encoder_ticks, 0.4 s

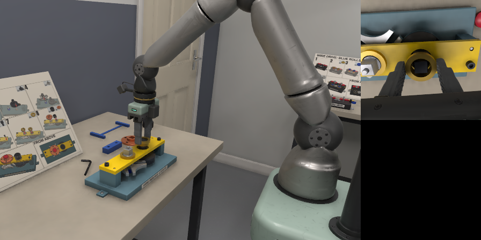R joints -7 28 -5 107 3 46 1, 532 32 965, 0 0 -100, 1 -100 0, 45. Torso joints 544. Camera 52 833 1360, 38 -86 -33, -90 -43 8
1965,2363,1997,3264,2081,2568,2058,45,544

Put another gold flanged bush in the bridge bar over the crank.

1965,2363,1997,3267,2082,2564,2058,39,544
